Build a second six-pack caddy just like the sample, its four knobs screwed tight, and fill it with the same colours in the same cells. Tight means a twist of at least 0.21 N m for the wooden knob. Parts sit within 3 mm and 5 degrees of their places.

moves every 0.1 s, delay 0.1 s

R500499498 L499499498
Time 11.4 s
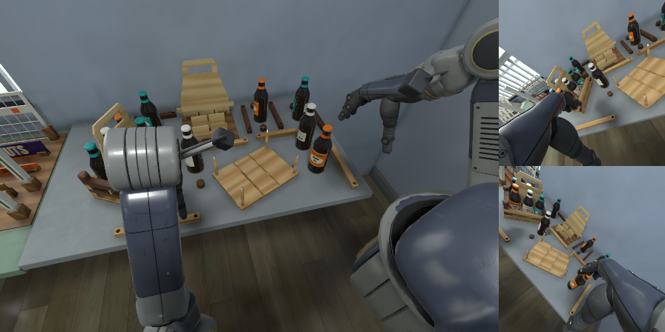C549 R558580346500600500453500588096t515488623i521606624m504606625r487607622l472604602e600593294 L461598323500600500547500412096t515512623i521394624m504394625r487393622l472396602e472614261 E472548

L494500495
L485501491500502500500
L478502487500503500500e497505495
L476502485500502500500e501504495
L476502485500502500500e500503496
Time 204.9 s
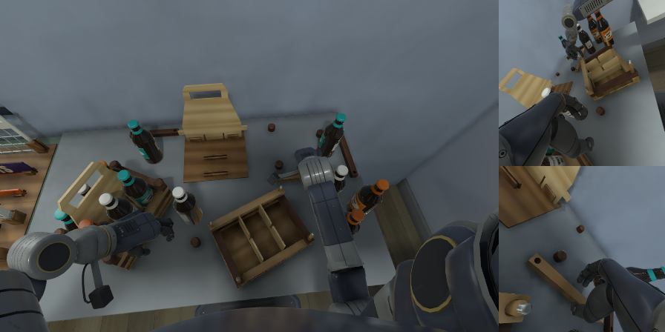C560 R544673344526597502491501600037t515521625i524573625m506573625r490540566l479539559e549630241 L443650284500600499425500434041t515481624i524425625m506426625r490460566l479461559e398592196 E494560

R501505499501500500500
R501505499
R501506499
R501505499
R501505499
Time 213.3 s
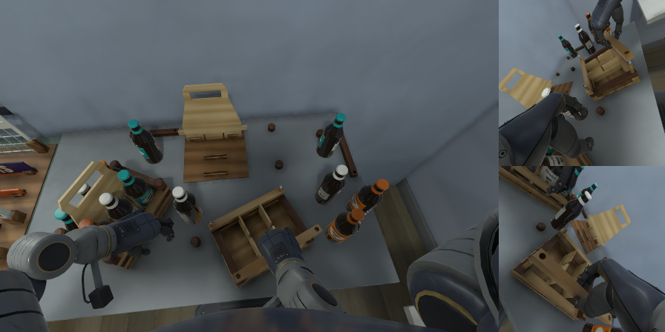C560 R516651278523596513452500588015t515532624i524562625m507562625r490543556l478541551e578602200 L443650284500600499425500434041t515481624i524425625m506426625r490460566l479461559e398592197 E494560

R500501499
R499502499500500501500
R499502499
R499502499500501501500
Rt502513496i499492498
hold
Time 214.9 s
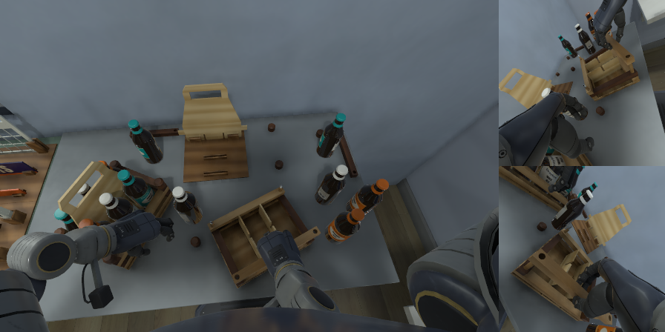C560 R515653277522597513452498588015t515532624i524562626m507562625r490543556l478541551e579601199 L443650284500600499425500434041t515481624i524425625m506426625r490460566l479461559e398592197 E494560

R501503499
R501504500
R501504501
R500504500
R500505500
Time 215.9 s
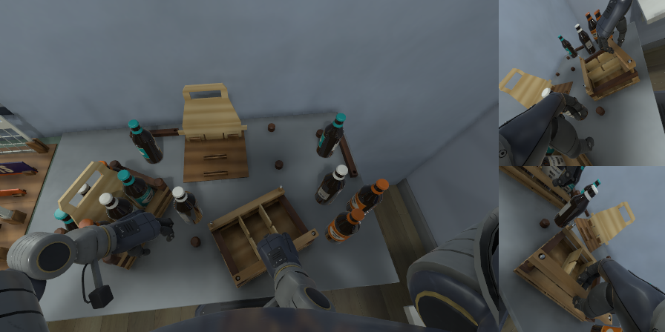C560 R515659277522597513452499588015t515532624i524562626m507562625r490543556l478541551e578602199 L443650284500600499425500434041t515481624i524425625m506426625r490460566l479461559e398592197 E494560

R501506500
R500505500
R500505500
R501505500
R501505500
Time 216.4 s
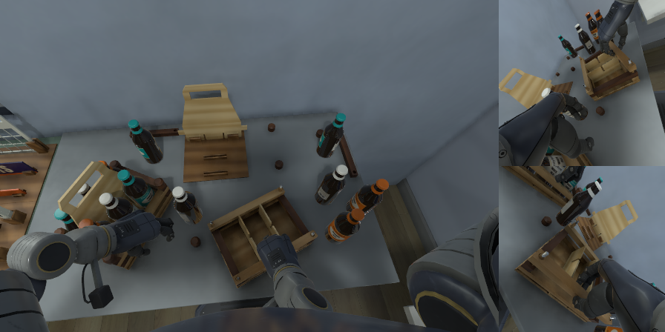C560 R515662277522597513453499588015t515532624i524562626m507562625r490543556l478541551e578602200 L443650284500600499425500434041t515481624i524425625m506426625r490460566l479461559e398592197 E494560

R501506500
R501506500
R501505500
R500505500
R500505500
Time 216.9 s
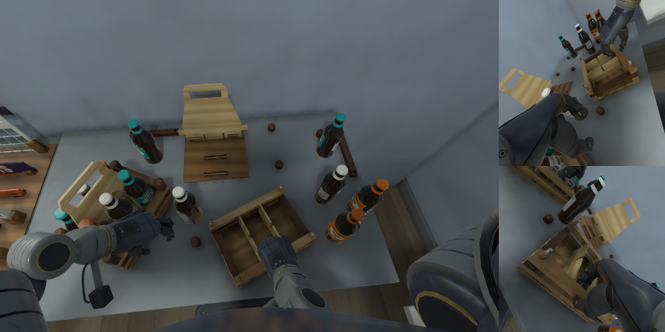C560 R515665277522597513453499588015t515532624i524562626m507562625r490543556l478541551e578602200 L443650284500600499425500434041t515481624i524425625m506426625r490460566l479461559e398592197 E494560

R500504500
R501500500
hold
hold
hold
hold
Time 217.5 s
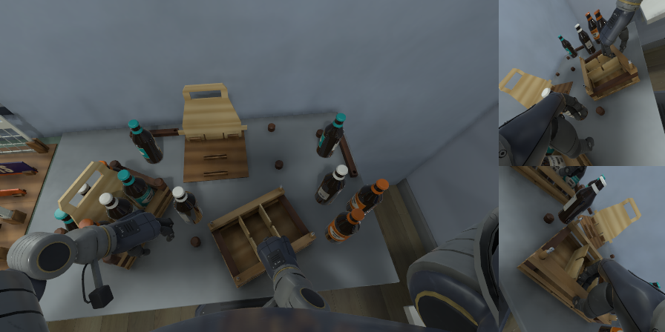C560 R515665277522597513452498588017t515531624i524562625m507563625r490543556l478541551e578602200 L443650284500600499425500434041t515481624i524425625m506426625r490460566l479461559e398592197 E494560

hold
Ri499493497m499495498
Rt501506498i499497498m500498499
Rt500499500i500501500m501500500
Rt500498500i500502501m500501500
Rt500497500i500503501m500503500
Rt500497500i500503500m500504500
Rt500493500i500508500m500508500r500498502l500499502
Rm500506500r500499504l501497503
Ri500504500r500497504l500498505
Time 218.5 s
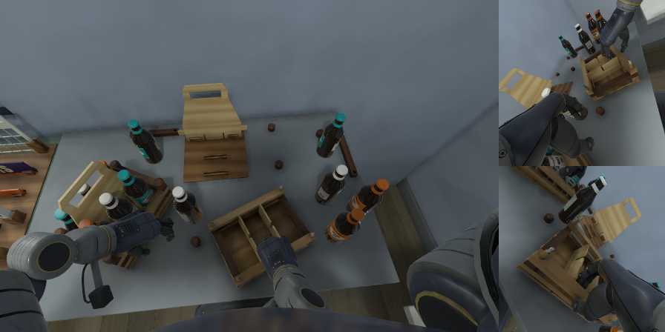C560 R515666277522597513453498588032t515524624i524570626m507570625r490542558l478540553e578602200 L443650284500600499425500434041t515481624i524425625m506426625r490460566l479461559e398592197 E494560

Rr500499505
Rr500500504l500500503
Rr500500504
Rr500500502l501500502
Rr500500502
Rr500500502l500500502
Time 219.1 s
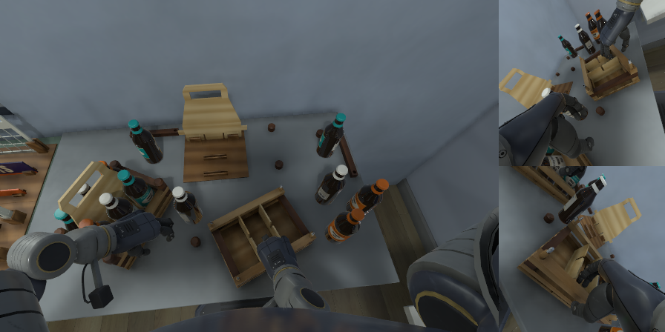C560 R515666277522597513453498588034t515522624i524571626m507571625r490541565l479539558e578602200 L443650284500600499425500434041t515481624i524425625m506426625r490460566l479461559e398592197 E494560

hold
R500493500l500500501
R500483500
R500476500
R500475501
R500475503
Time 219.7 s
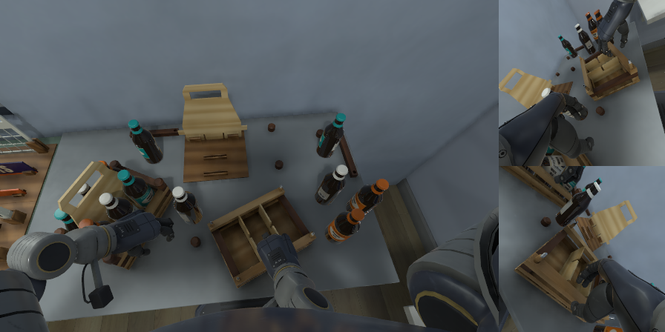C560 R515659277522597514452498588034t515522624i524571626m507571625r490540566l479539560e578602199 L443650284500600499425500434041t515481624i524425625m506426625r490460566l479461559e398592197 E494560

R500475506
R499476509500501500500
R498476512500502500500
R498475516499503500500
R497475518499503500500
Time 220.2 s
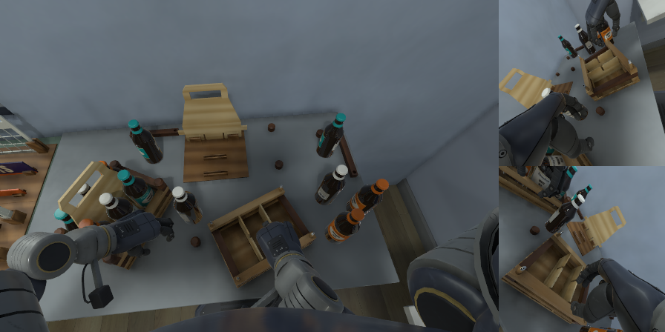C560 R514644282522597513454499589034t515522624i524571626m507571625r490540566l479539560e572608202 L443650284500600499425500434041t515481624i524425625m506426625r490460566l479461559e398592197 E494560

R496475520500503500500
R495474522500503500500
R494473522499503501500
R494472522499503501500
R496478518499503500500
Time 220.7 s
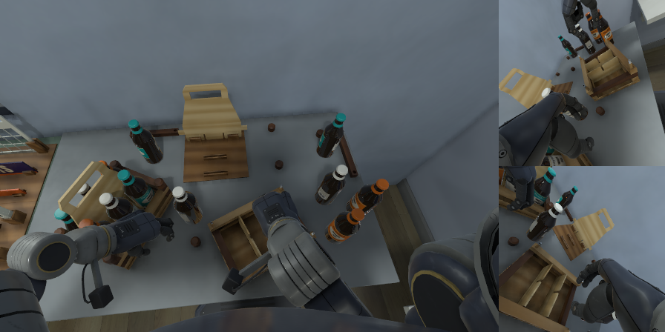C560 R511630293522597511460499592034t515522624i524571626m507571625r490540566l479539560e556625225 L443650284500600499425500434041t515481624i524425625m506426625r490460566l479461559e398592197 E494560

R499486512
R500492507500501500500
R500493505
R500493505500501500500
R500494506
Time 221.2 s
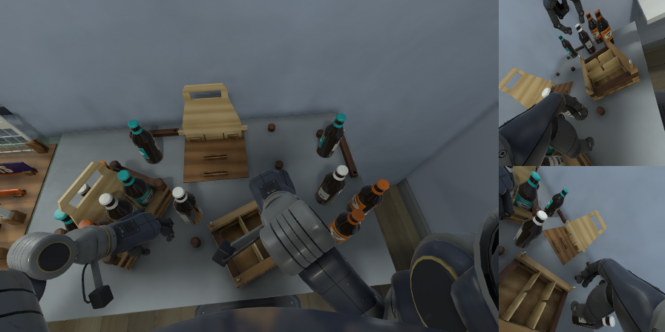C560 R510623299522597510462499593034t515522624i524571626m507571625r490540566l479539560e555630248 L443650284500600499425500434041t515481624i524425625m506426625r490460566l479461559e398592196 E494560

R501494507500501499500e497500527
R500493507500502500500e491500519
R497492506e486500511
R496493507499501502500e485500505
R496494508499501502500e485499502
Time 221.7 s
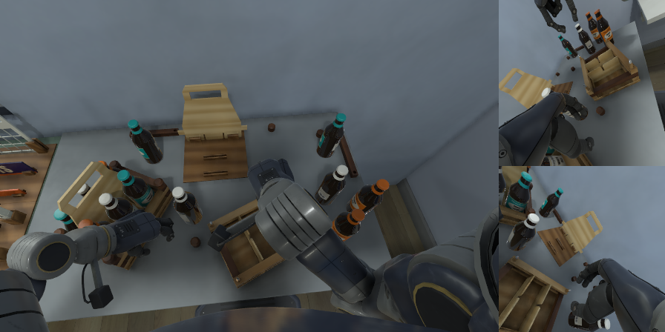C560 R509619303522597509464500593034t515522624i524571626m507571625r490540566l479539560e550630256 L443650284500600499425500434041t515481624i524425625m506426625r490460566l479461559e398592196 E494560

R497495508500502502500e485499501
R497495508e485500501
R497494508500501502500e485499503
R494493514499502503500e482497506
R490493525499504505500e477495512
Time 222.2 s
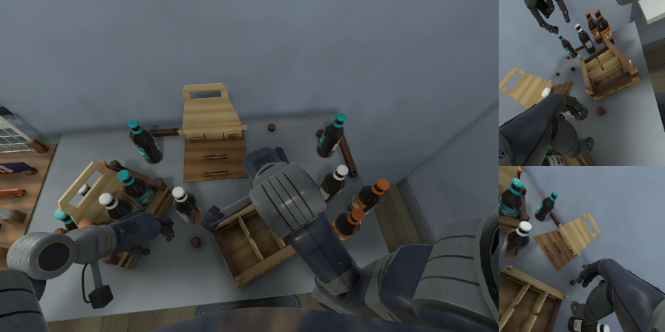C560 R507617307519598507466499594034t515522624i524571626m507571625r490540566l479539560e543630257 L443650284500600499425500434041t515481624i524425625m506426625r490460566l479461559e398592196 E494560

R486492533499505507500e474493518
R484491537499505508500
R483490538499504508500
R483490536499505507500
R484490535499505507500
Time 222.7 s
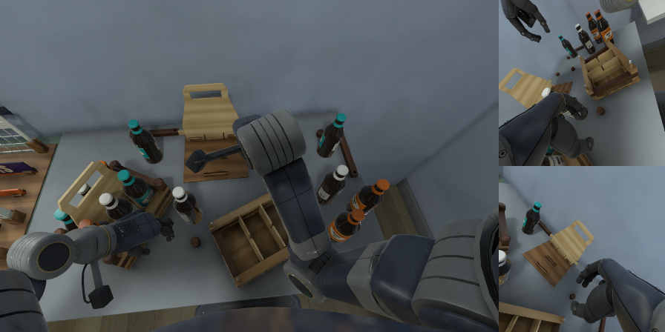C560 R497612327507600503475499597034t515522624i524571626m507571625r490540566l479539560e527624270 L443650284500600499425500434041t515481624i524425625m506426625r490460566l479461559e398592196 E494560

R484491534499505508500
R484492534499505508500
R484492533499504508500
R485492532499504507500
R486492530499505507500
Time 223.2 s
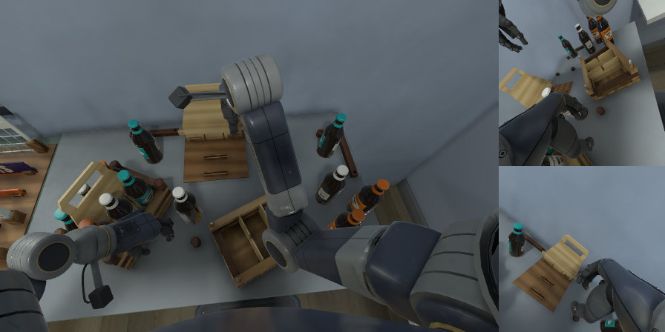C560 R487607346493600499484500599034t515522624i524571626m507571625r490540566l479539560e518616281 L443650283500600499425500434041t515481624i524425625m506426625r490460566l479461559e398592196 E494560

R487492529500504507500
R487494529500504506500
R487497528500503505500
R487500527
R488502526
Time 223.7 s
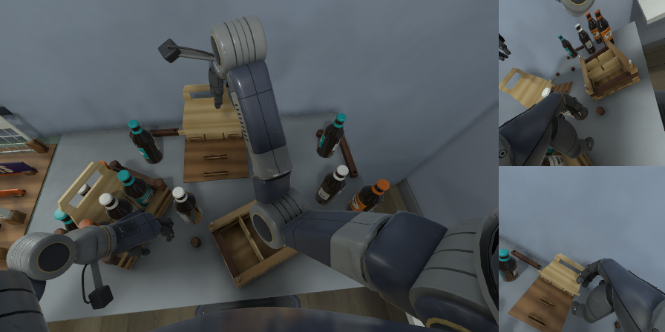C560 R479605363483598498490500600034t515522624i524571626m507571625r490540566l479539560e513609289 L443650283500600499425500434041t515481624i524425625m506426625r490460566l479461559e398592196 E494560

R488502524
R488502524
R488502524
R489503523
R490505521
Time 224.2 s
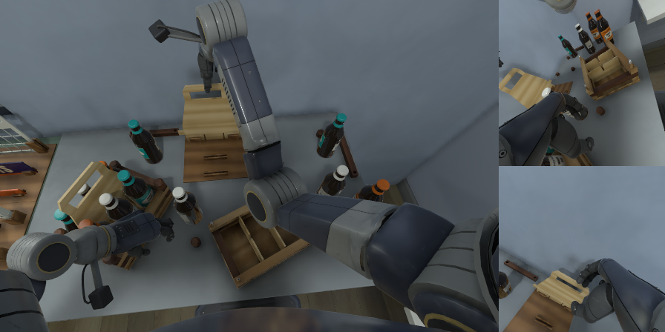C560 R471606377483598498490500599034t515522624i524571626m507571625r490540566l479539560e511601296 L444650283500600499425500434041t515481624i524425625m506426625r490460566l479461559e398592196 E494560

R492508517
R495511512
R497511507
R499506502
hold
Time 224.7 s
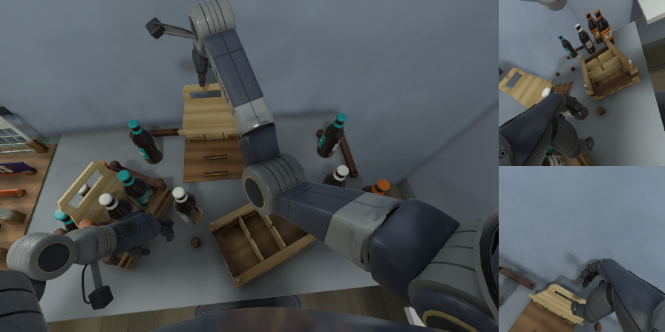C560 R468611384483598498490500599034t515522624i524571626m507571625r490540566l479539560e511599298 L444650283500600499425500434041t515481624i524425625m506426625r490460566l479461559e398592196 E494560

hold
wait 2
R502499499
R502498498
hold
hold
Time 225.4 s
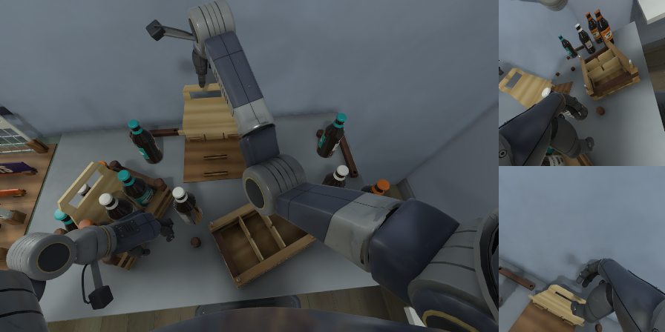C560 R468611384483598499490500600034t515522624i524571626m507571625r490540566l479539560e511599298 L444650283500600499425500434041t515481624i524425625m506426625r490460566l479461559e398592196 E494560

hold
R502501499
R502503499
R502504499
R501504499500501500500
R501505499
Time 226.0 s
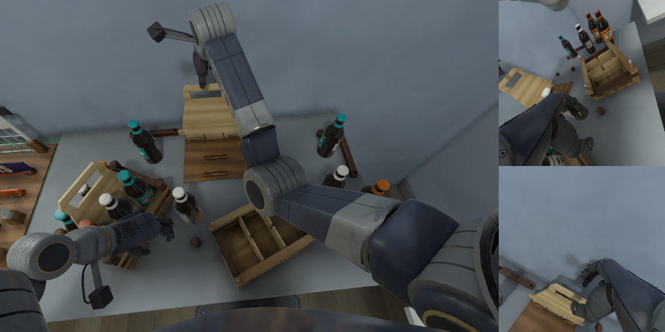C560 R468613384483598499490500600034t515522624i524571626m507571625r490540566l479539560e511600297 L444650283500600499425500434041t515481624i524425625m506426625r490460566l479461559e398592196 E494560

R501505499
R501505499
R502504499
R502505499
R501505499
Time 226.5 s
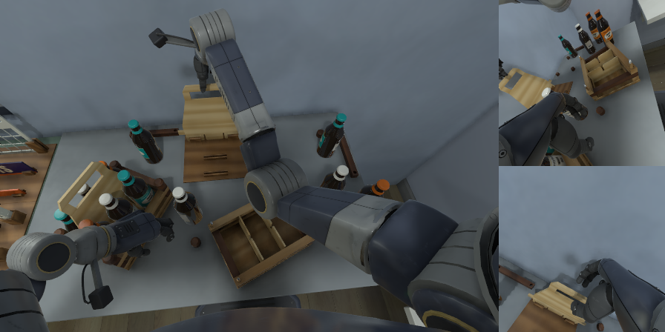C560 R468615384483598499491500600034t515522624i524571626m507571625r490540566l479539560e512601297 L444650283500600499425500434041t515481624i524425625m506426625r490460566l479461559e398592196 E494560

R501505499499500500500
R501505499
R501504499
R501504499
hold
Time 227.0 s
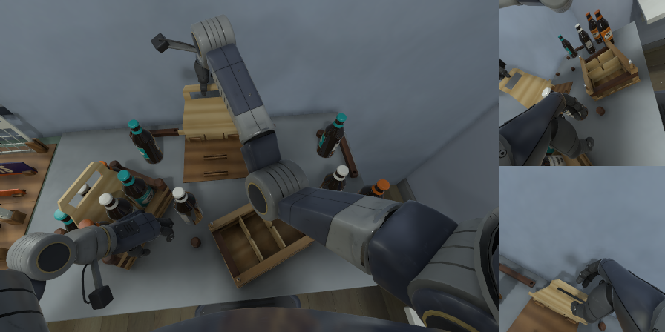C560 R468618384483598498491501600034t515522624i524571626m507571625r490540566l479539560e512601296 L444650283500600499425500434041t515481624i524425625m506426625r490460566l479461559e398592196 E494560

hold
hold
Rt500505500i500493500m500495500
hold
Rt500505500i500493500m500495500
Rt500504500i500493500m500495500
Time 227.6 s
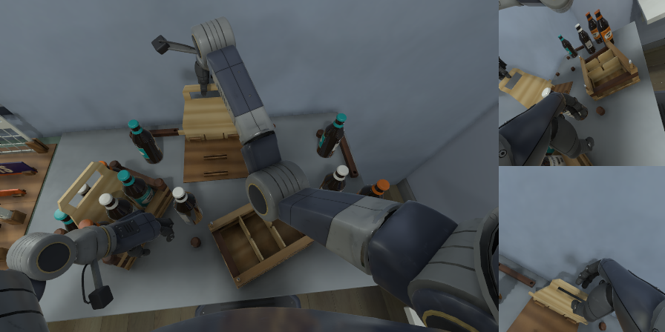C560 R468619384483598498491501600025t515526624i524565626m507567625r490540566l479539560e512602296 L444650283500600499425500434041t515481624i524425625m506426625r490460566l479461559e398592196 E494560

Rt500504500i500493500m500495500
Rt500504500i500493499m500495500
Rt500504500i500493499m500495500
Rt500504500i500494500m500495500
Rt500505500i500495500m500495500
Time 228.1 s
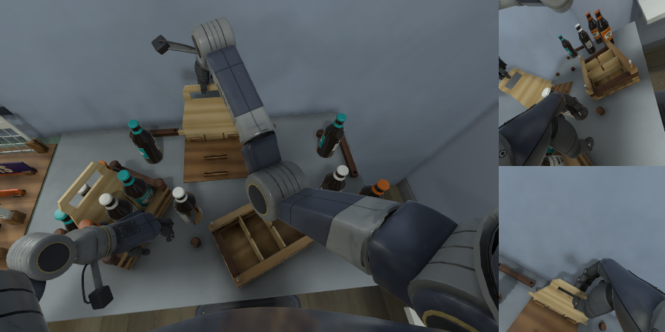C560 R468619384483598498491501600012t515531624i524556625m507560625r490540566l479539560e512602296 L444650283500600499425500434041t515481624i524425625m506426625r490460566l479461559e398592196 E494560

Rt500505500m500494500
Rt500501500m500494500
Rt500502499m500499499
Rt500508497i498495498m499499498r500500499l500500499
Rt501514495i498493497m499497497r500500497l501500497
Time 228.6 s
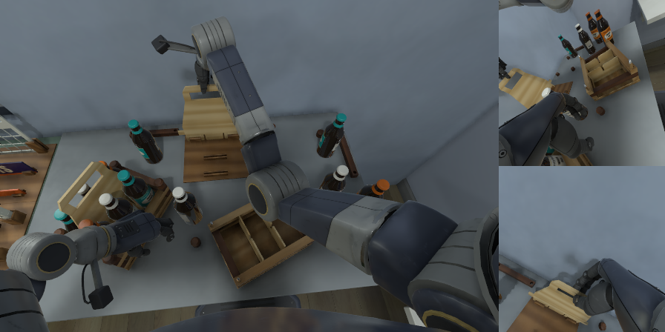C560 R468619384483598498491501600004t515534625i525552626m507553625r490540566l479539560e512602296 L444650283500600499425500434041t515481624i524425625m506426625r490460566l479461559e398592196 E494560

Rt501516495i497492497m499495497
Rt501514496r500500497l501501497
Ri497491497r500500497l501500497
Rr500500497
Rr500500497l500500498
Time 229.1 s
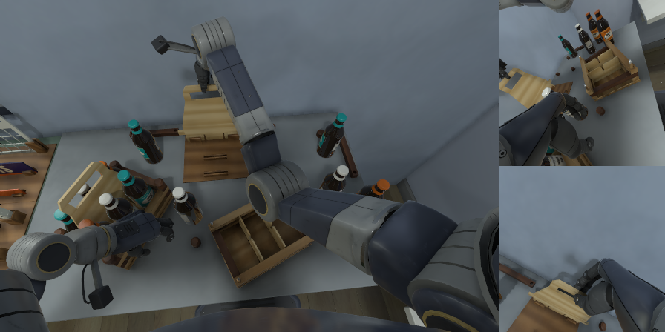C560 R468619384483598498491501600001t515536624i523552626m506553624r490540562l479539556e512602296 L444650283500600499425500434041t515481624i524425625m506426625r490460566l479461559e398592196 E494560

L501499499
R502495499r500501497l500501498e498494498 L501494499e500495501
R502487499e498487498 L501487499e500488501
R501479499e499481500 L501481499e500482501
R501474498r499501498l500501499e499477501 L501476499e499480501
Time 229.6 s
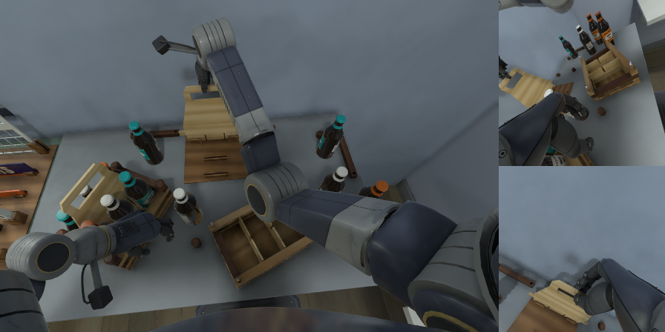C560 R468619384483598498491501600001t515536624i523552626m506553624r491541558l479540552e512600296 L444649283500600499425500434041t515481624i524425625m506426625r490460566l479461559e398591195 E494560

R501472498e499476502 L501474499e499479501
R501476499e499478501 L501477499e499480501
R501479499m500495498r500501499l500501499e500479501 L501480499e499481501
R501480499e500480500 L501481499e500481501
R501479499e500479500 L501480499e500481501
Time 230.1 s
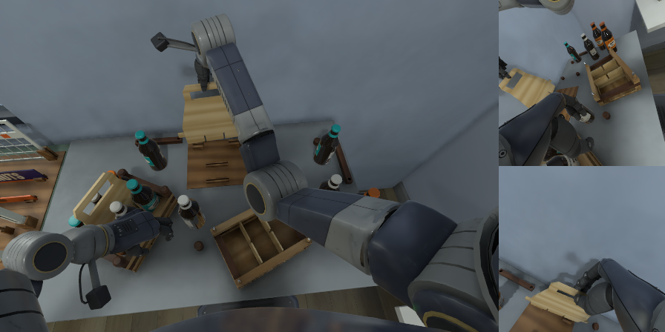C560 R468618384483598498491501600001t514536624i523552626m506554624r490542556l479541551e511601296 L443648283500600499425500434041t515481624i524425625m506426625r490460566l479461559e398592196 E494560

R501478499e500479500 L502479499e500480501
R501478499e500479500 L502479499e500480501
R502478499e500479500 L501479499e500480501
R502482499e501480500 L501482499e500480501
R501488499e501485499 L501489499e500484501
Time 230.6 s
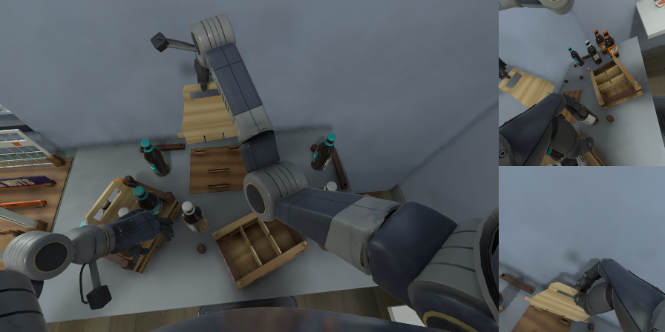C560 R468618384483598498491501600001t514536624i523552626m506554625r490542556l478542551e512600296 L444648283500600499425500434041t515481624i524425625m506426625r490460566l479461559e398591196 E494560

L501496499
hold
hold
hold
hold
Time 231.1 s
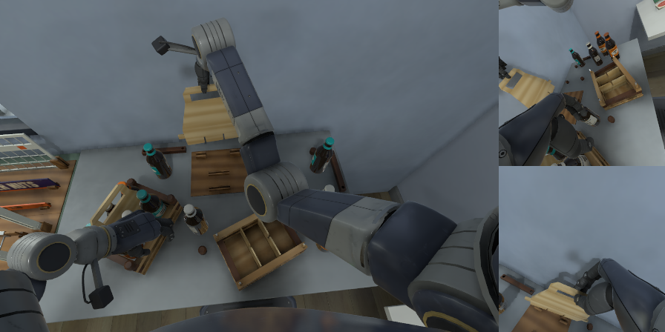C560 R468619384483598498491501600001t514536624i523552626m506554625r490542556l478542551e512602296 L444650283500600499425500434041t515481624i524425625m506426625r490460566l479461559e398592196 E494560

B498500500
B489500500
B474500500
R502496494 B460500500
L502497491 B450500500
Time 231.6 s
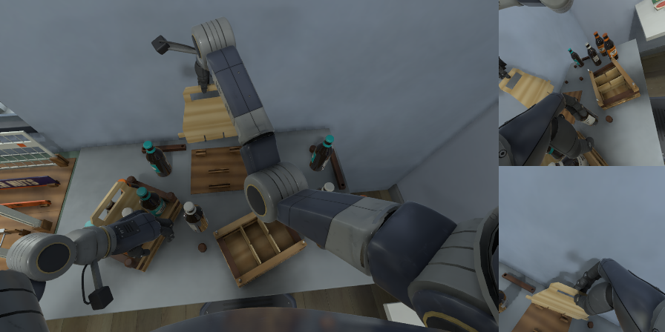C561 R468620383483598497491501600001t514536624i523552626m506554625r490542556l478542551e512602292 L444650282500600498425499434041t515481624i524425625m506426625r490460566l479461559e399592192 E494560

B445500500
B446500500
Rt503513495m499494497r500501500 B454500500
B467500500
B482500500
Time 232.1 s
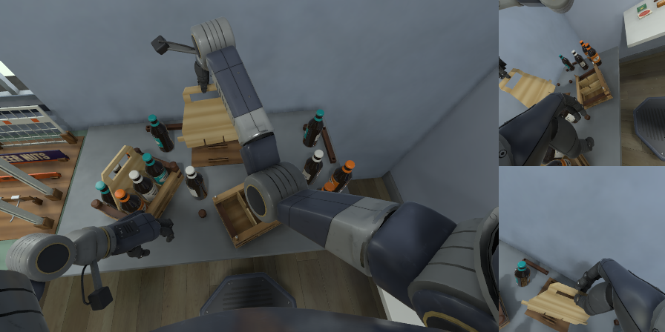C560 R468618385483599499491500600001t514536624i523551626m506554625r490543556l478542551e511602298 L443649285500600500425500434041t515481624i524425625m506426625r490460566l479461559e398592198 E494560

hold
hold
hold
hold
hold
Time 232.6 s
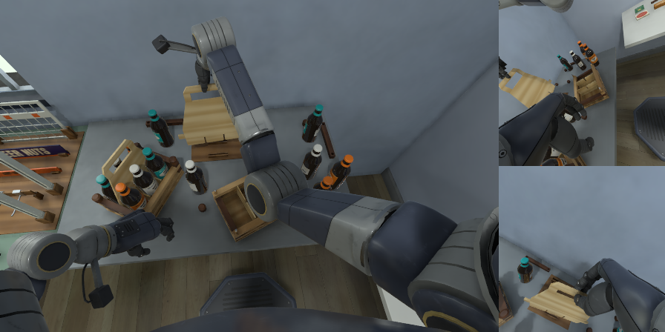C561 R468620384483598497491501600001t514536624i523551626m505553624r490543556l478542551e512601294 L444650283500600499425499434041t515481624i524425625m506426625r490460566l479461559e398592195 E494560

hold
hold
hold
hold
hold
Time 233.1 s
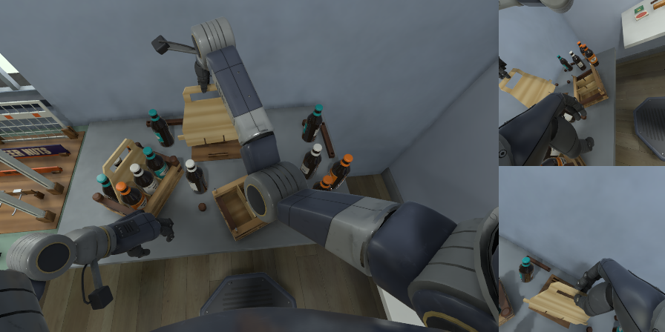C560 R468619384483599498491501600001t514536624i523551626m505553624r490543556l478542551e512602296 L444650284500600499425500434041t515481624i524425625m506426625r490460566l479461559e398592196 E494560

R506498496
R511498492500499500500
R514498491500498500500
R514498493
R513500494500499500500
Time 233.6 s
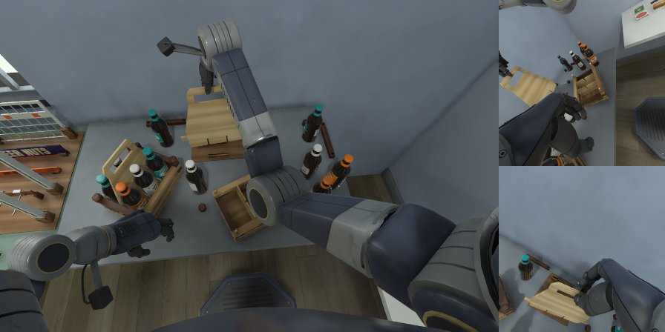C560 R471619382483598498489501599001t514536624i523551626m505553624r490543556l478542551e513604294 L444650283500600499425500434041t515481624i524425625m506426625r490460566l479461559e398592196 E494560

R513499494500498500500
R514499493
R515498493500499500500
R516499492500498500500
R517498492
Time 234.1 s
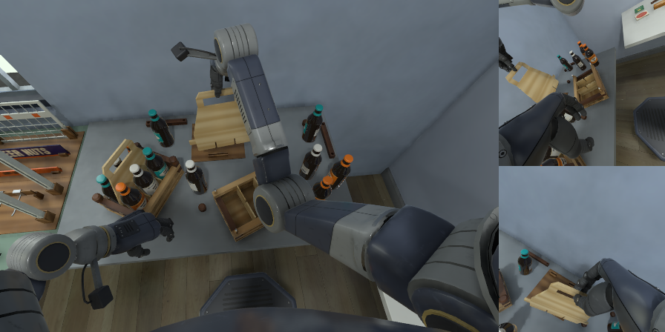C560 R479619379483599497487500599001t514536624i523551626m505553624r490543556l478542551e517609292 L444650283500600499425500434041t515481624i524425625m506426625r490460566l479461559e398592196 E494560

R517499492499498500500
R517499492
R517500492500498500500
R517499491500498500500
R517498489500498500500
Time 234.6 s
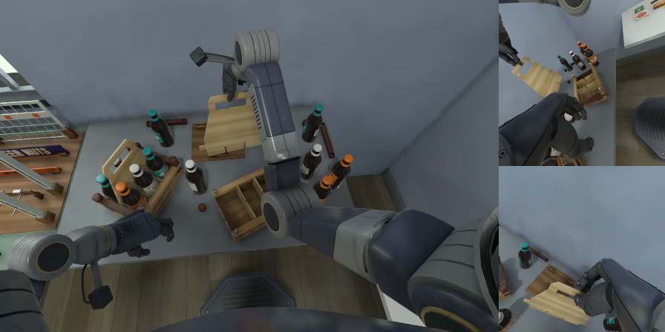C560 R487619375483599497483501599001t514536624i523551626m505553624r490543556l478542551e521613289 L443650283500600499425500434041t515481624i524425625m506426625r490460566l479461559e398592196 E494560

R515498488500498500500
R513499486500497500500
R512499484500497500500
R511500482501497500500
R509500480501497501500
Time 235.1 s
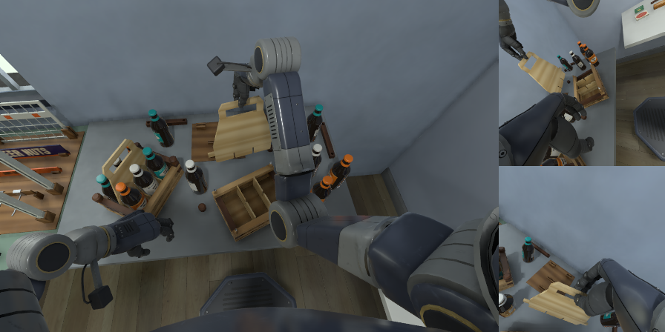C560 R494619368483599496479500598001t514536624i523551626m505553624r490543556l478542551e524617285 L443650283500600499425500434041t515481624i524425625m506426625r490460566l479461559e398592196 E494560

R507499479500497501500
R507498478500497500500
R506499478501497500500
R505500478501497500500
R506499479501497500500
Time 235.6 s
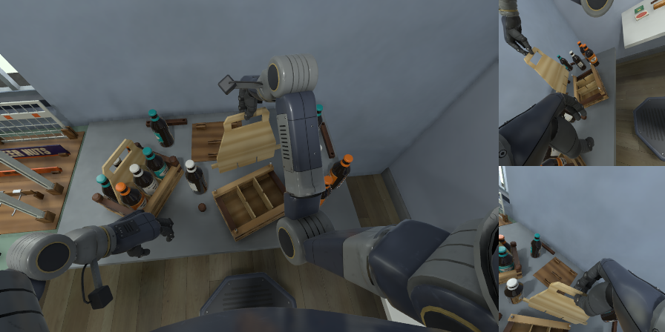C560 R497619357483598497473498596001t514536624i523551626m505553624r490543556l478542551e528622278 L443650283500600499425500434041t515481624i524425625m506426625r490460566l479461559e398592196 E494560

R507498479501497501500
R507499479500497501500
R507500479500497500500
R505500480501497500500
R504500480501497500500
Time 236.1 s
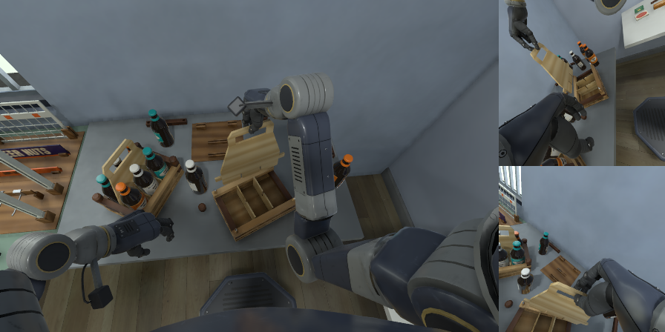C560 R500619346482598498468496595001t514536624i523551626m505553624r490543556l478542551e533626270 L443650283500600499425500434041t515481624i524425625m506426625r490460566l479461559e398592196 E494560

R505499481501497500500
R505499483500497501500t502512496
R505500485500498501500
R504502486501498500500
R503504488501498500500
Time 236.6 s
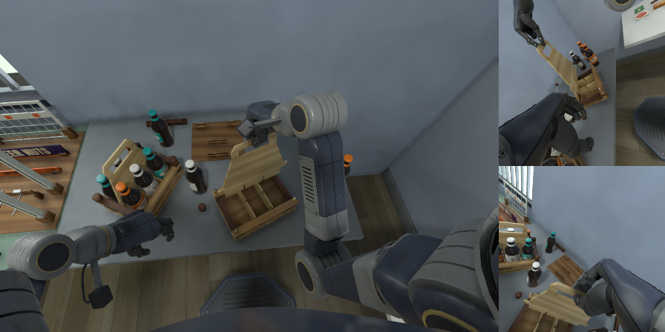C560 R502619337482598499464494593001t514536624i523551626m505553624r490543556l478542551e538628264 L443650284500600499425500434041t515481624i524425625m506426625r490460566l479461559e398592196 E494560

R503505491500498500500
R503506492
R503507493
R502508494
R502510496
